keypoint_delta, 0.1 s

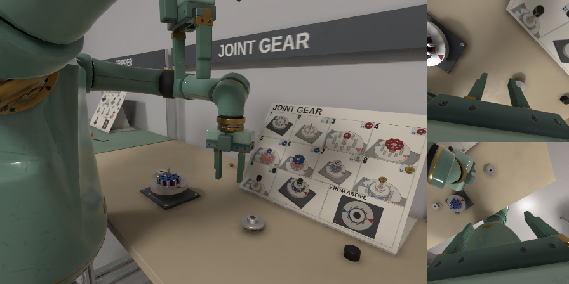R -40 -14 443, 0 100 0, 41 0 -91, 110. L 40 237 590, -1 100 0, 92 1 -38, 46. Base. Camera 338, 0 24 97, 100 0 0

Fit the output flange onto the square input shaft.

R500500500500500500500500500 L531515455501500496504501502 B500500500
